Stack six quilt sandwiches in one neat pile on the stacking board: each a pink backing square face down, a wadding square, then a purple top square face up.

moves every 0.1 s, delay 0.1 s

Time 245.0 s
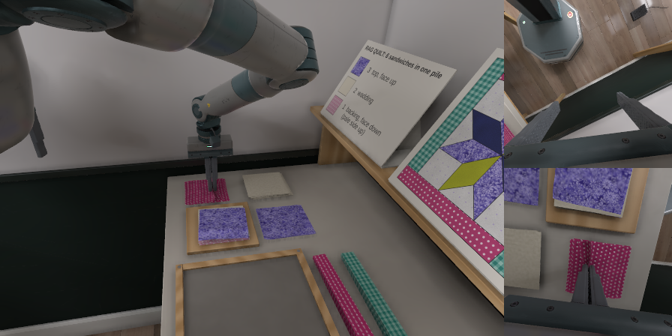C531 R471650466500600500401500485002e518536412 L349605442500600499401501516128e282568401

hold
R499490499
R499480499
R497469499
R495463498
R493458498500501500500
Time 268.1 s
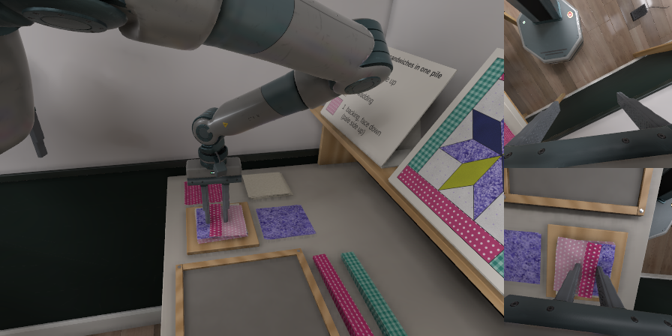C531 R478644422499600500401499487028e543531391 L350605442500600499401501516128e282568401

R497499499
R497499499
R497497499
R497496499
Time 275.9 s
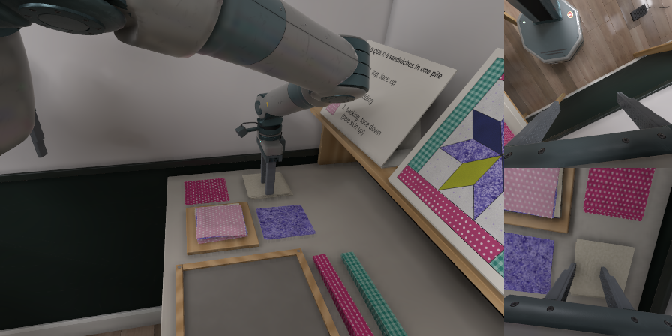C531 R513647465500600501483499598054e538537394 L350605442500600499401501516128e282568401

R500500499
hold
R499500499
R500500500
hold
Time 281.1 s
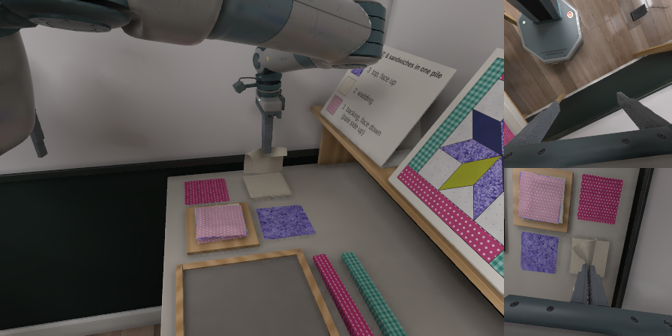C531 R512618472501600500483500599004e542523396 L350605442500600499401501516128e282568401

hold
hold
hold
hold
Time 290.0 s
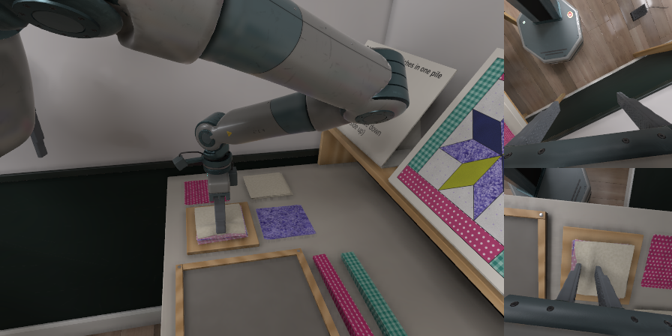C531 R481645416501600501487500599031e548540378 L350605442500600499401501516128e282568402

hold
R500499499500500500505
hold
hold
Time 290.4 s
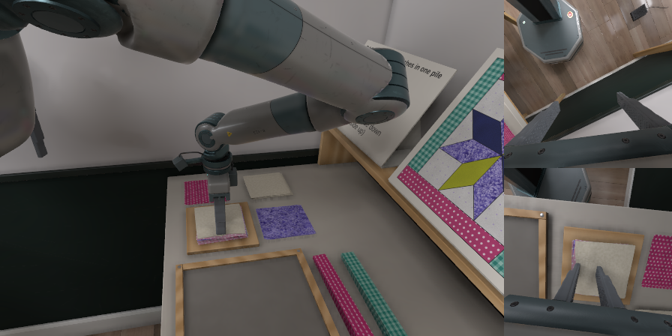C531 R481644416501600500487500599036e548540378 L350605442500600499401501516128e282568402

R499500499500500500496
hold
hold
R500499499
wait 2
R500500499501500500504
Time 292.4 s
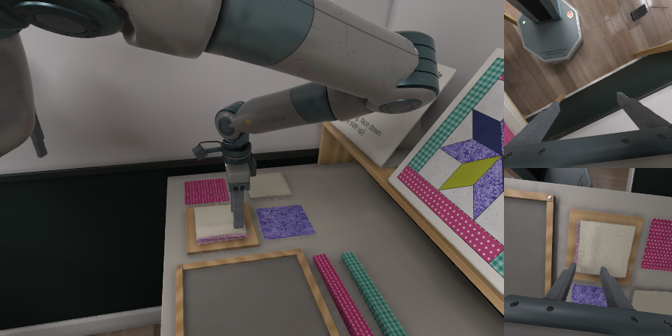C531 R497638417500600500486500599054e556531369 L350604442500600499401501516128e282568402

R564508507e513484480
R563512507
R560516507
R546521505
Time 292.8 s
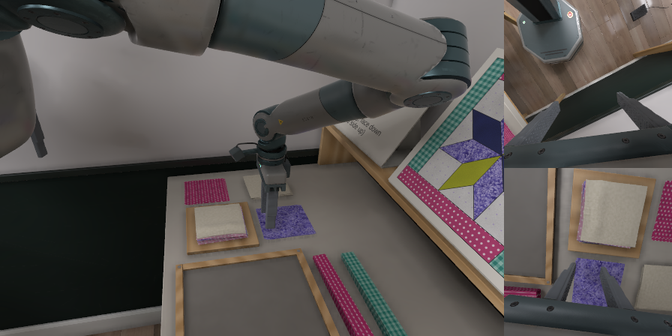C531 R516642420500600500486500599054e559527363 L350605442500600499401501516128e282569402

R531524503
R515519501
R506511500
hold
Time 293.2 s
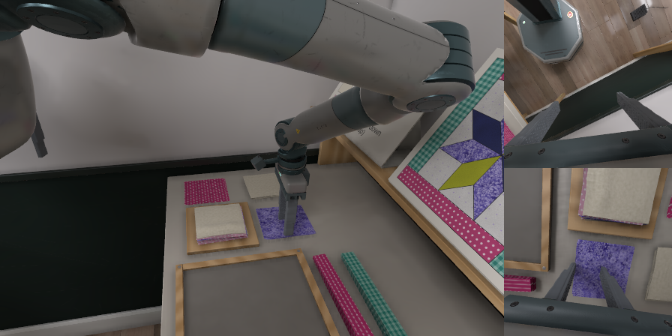C531 R524649421500600500486500599054e559529363 L350604442500600499401500516128e282569402

hold
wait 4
R498498500
hold
hold
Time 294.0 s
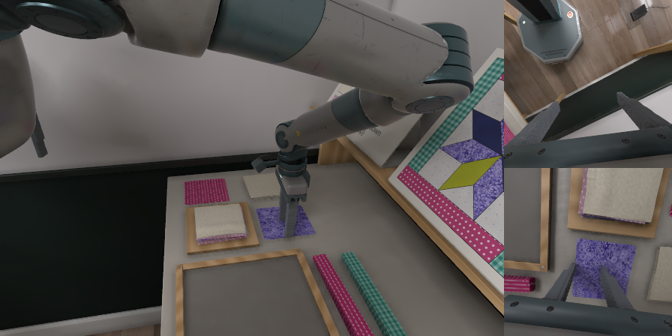C531 R524649421500600500487500599054e559529363 L350604442500600499401500516128e282569402

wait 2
R500500500500499500500
R499500500
R499501501
R499500501500499499500
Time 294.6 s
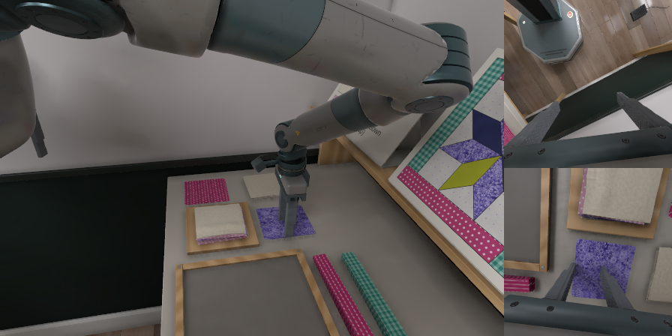C531 R524649421500600500486500599054e559529363 L350604442500600499401500516128e282569402

R499500501
R499500500
hold
hold
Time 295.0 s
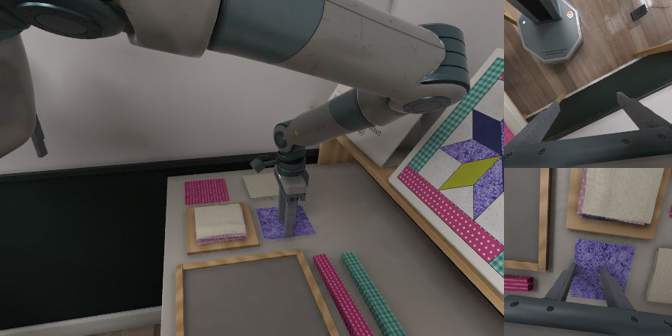C531 R524649421501600500485500599054e559529364 L350604442500600499401500516128e282569402

R499500499
hold
R499500499
R499501499
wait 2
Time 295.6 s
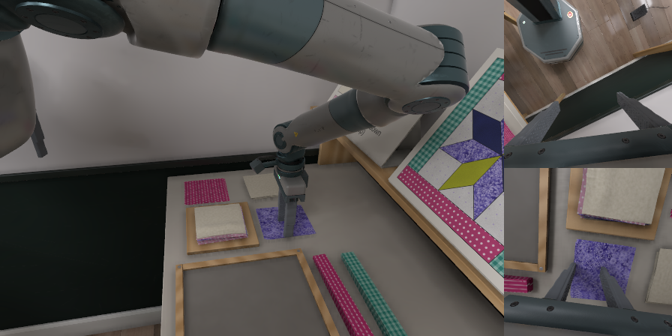C531 R524650421501600500485500599054e558530364 L350604442500600499401500516128e282569402

R499499499
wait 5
R500499499500500500490
R500499499500500500490
hold
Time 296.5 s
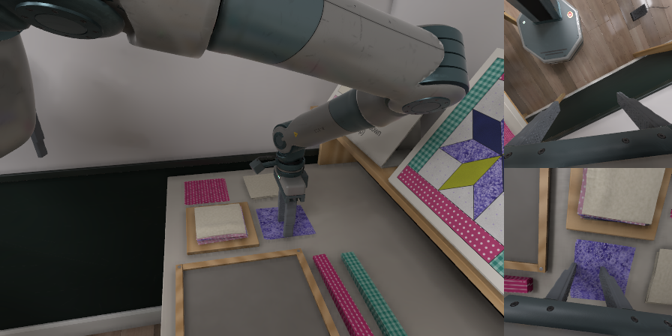C531 R524650421501600500485500599044e558530364 L350604442500600499401500516128e282569402

R499499499
R499499499500500500492
hold
hold
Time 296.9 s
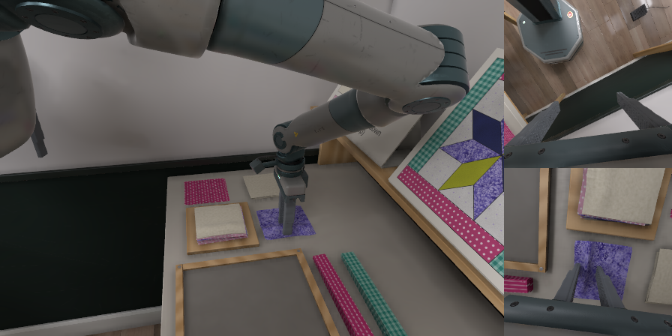C531 R524650421501600500485500599036e558530364 L350604442500600499401500516128e282569402

hold
R499499499500500500490
R499499499500500500490
R500499499500500500503
hold
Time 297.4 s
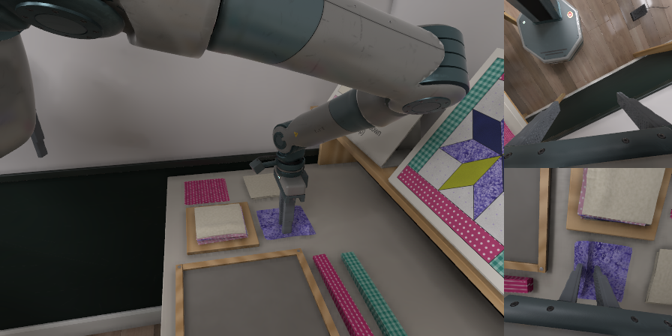C531 R524650421501600500485500599026e558530364 L350604442500600499401500516128e282569402

R500499499500500500490
R499499500500500500490
R499499500500500500503
hold
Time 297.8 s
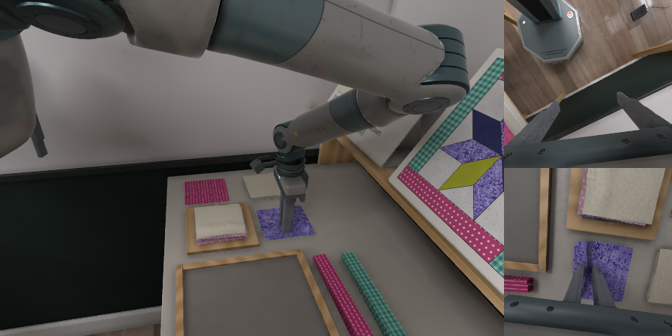C531 R524650421500600500485500599020e558530364 L350604442500600499401500516128e282569402

R500499499500500500490
hold
R500499499501500500497
R499500499501500500495
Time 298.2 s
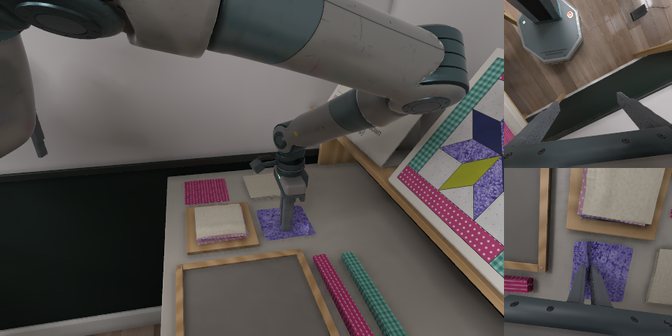C531 R524650421500600500485500599005e558530363 L350604442500600499401500516128e282569402

R499499499500500500505
R499499499500500500500
hold
hold
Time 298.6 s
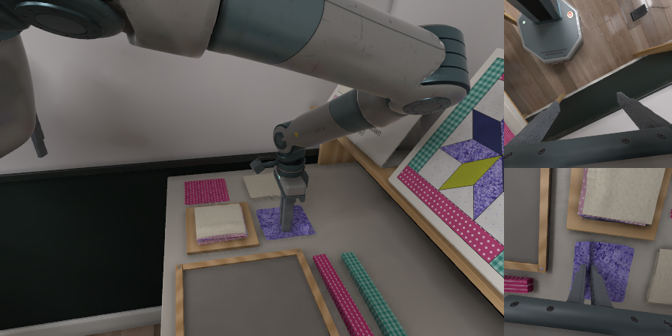C531 R524650421500600500485500599010e559530363 L350604442500600499401500516128e282569402

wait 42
R500499500500500500495
R500499500500500500495
hold
hold
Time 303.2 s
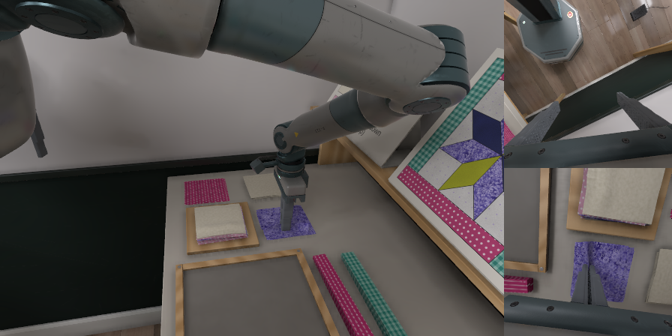C531 R524650421500600500485500599002e559530363 L350604442500600499401500516128e282569402

R499499499
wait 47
R500490500
R500480501
R500468503
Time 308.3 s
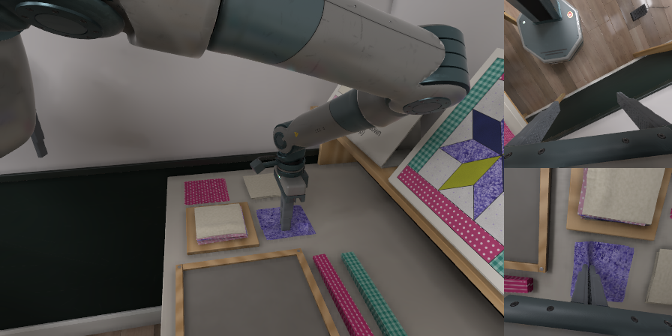C531 R524649421500600500485500599002e559529363 L350605442500600499401500516128e282569402

R500460504
R499455505
R498452507
R498451508
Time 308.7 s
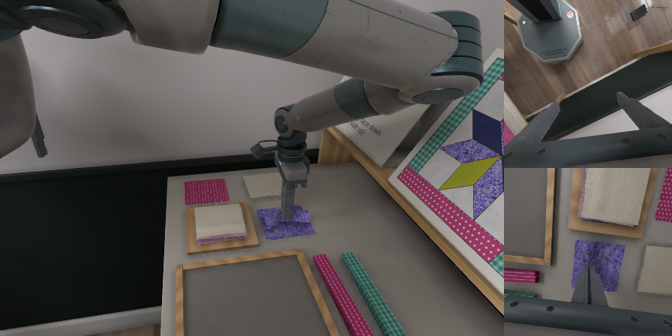C531 R524637423500600501485499599002e561523360 L350604442500600499401500516128e282569402

R498453509
R498457510500500500500
R498464509
R498475506
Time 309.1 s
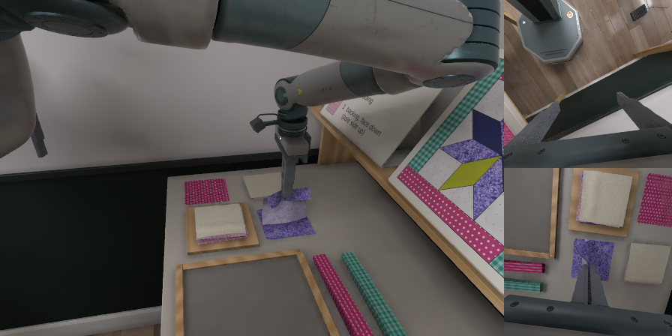C531 R523622426500600501485499599002e563518359 L350605442500600499401500516128e282569402

hold
hold
hold
hold
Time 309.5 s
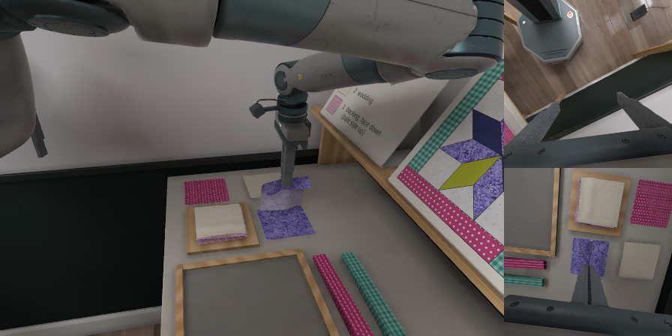C531 R523618427500600501485499599002e563517359 L350604442500600499401500516128e282569402

hold
hold
hold
hold
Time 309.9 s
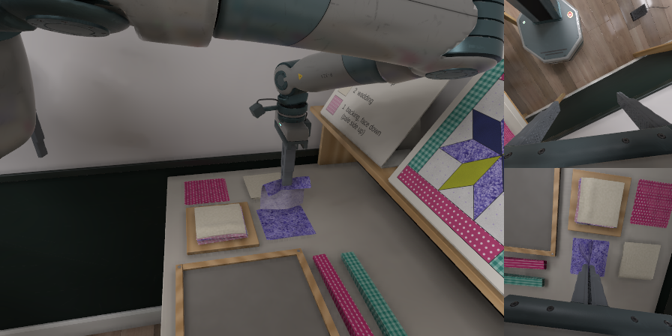C531 R523618427500600501485499599002e563517360 L350604442500600499401500516128e282569402

hold
hold
hold
hold
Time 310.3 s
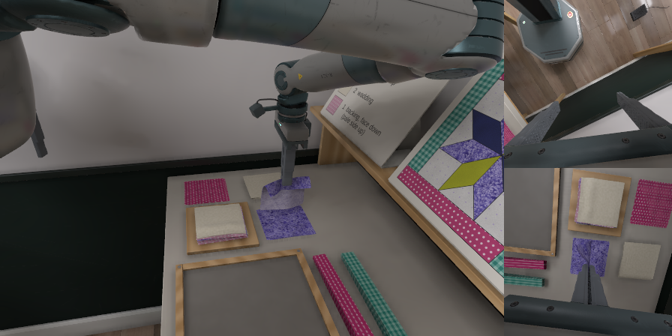C531 R523618427500600501485499599002e563517360 L350604442500600499401500516128e282569402

hold
R491497504e497499510
R481496509
R471494514
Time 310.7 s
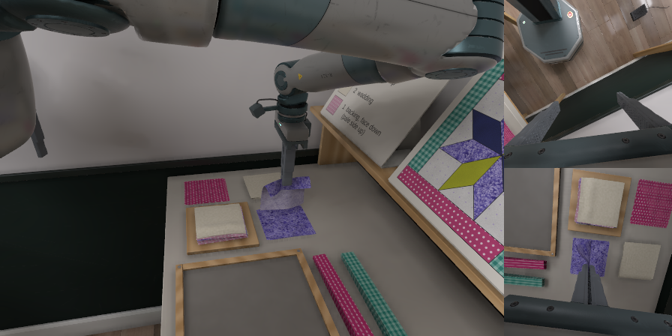C531 R522618428500600501485499599002e562516361 L350604442500600499401500516128e282568402

R466494516
R461494516
R458495516
R454497515500501500500
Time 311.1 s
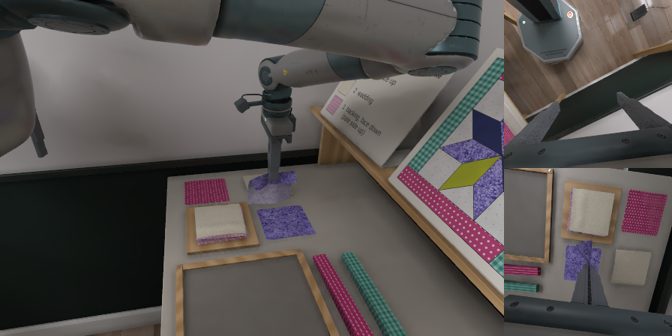C531 R512616433500600501485500599002e559519370 L350605442500600499401500516128e282568402

R451498514e481508538
R447500511
R443500509
R442502507
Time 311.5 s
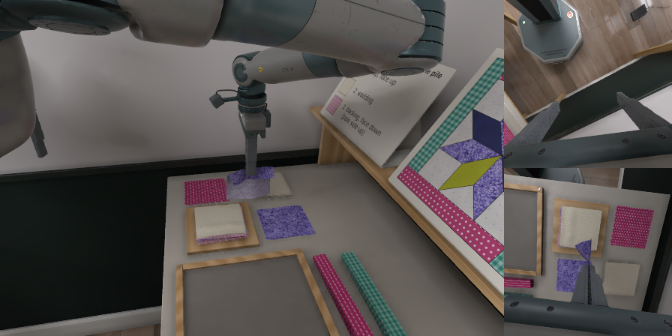C531 R496616437500600500486500599002e553522382 L350605442500600499401500516128e282569402

R444503506
R454506504
R468509502
R482516498
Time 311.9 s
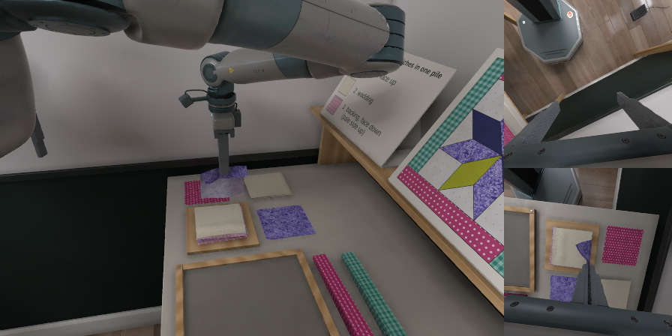C531 R480617439501600500486500599002e545526391 L349605442500600499401500516128e282569402

R493522494
R499526488499500500500
R502527482497500500500
R503526476493500499500
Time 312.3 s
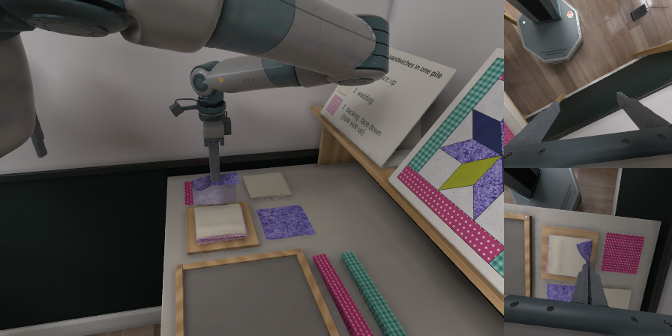C531 R477624437501600500486500599002e543530391 L350605442500600499401501516128e282569402

R505525473491500499500
R505524471489500498500
R505524470488500498500e493509504
R504523471489500498500
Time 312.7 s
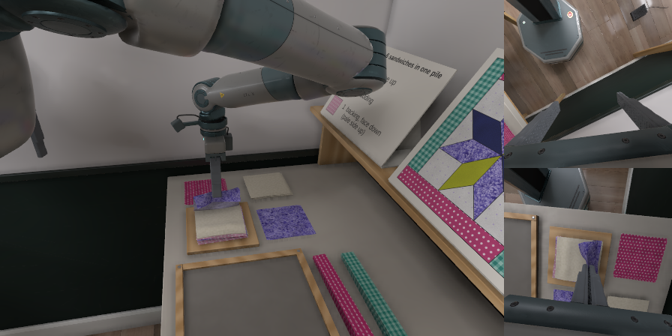C531 R478632429502599490486510599002e542534391 L349605442500600499401501516128e282569402

R503522474491500499500
R503519479
R503516483
R503512488504500500500
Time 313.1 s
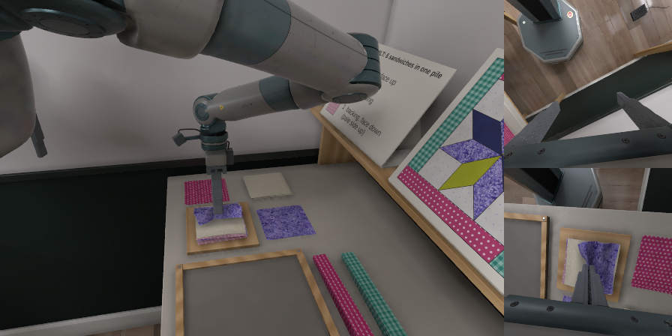C531 R479639422503598481486519597002e541537390 L349605442500600499401501516128e282569402

R502509492509500501500
R501506494514500502500
R501504494516500502500
R500502494513500502500
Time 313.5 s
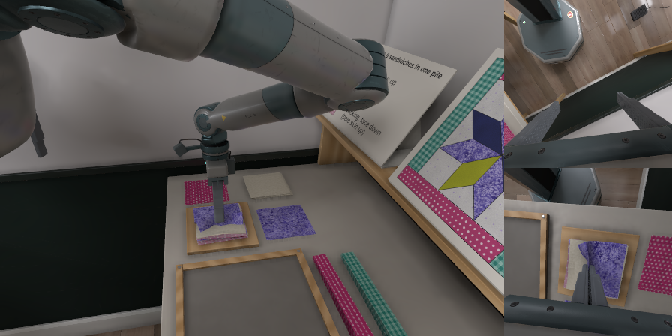C531 R480642419502599490486510599002e545538384 L349605442500600499401501516128e282569402

hold
hold
hold
hold
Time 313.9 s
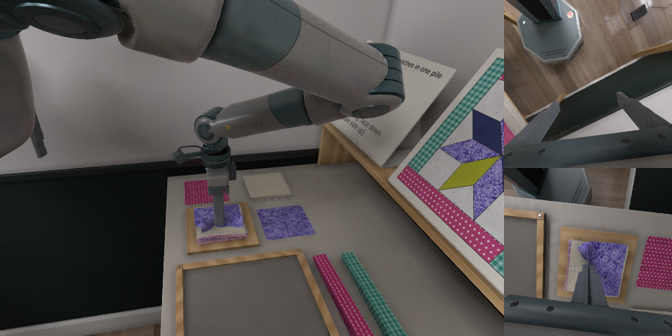C531 R480643418501600499486501599003e547538381 L350604442500600499401501516128e282569402

hold
R501500499495500499500
R502498499490499498500
R502498499484499497500
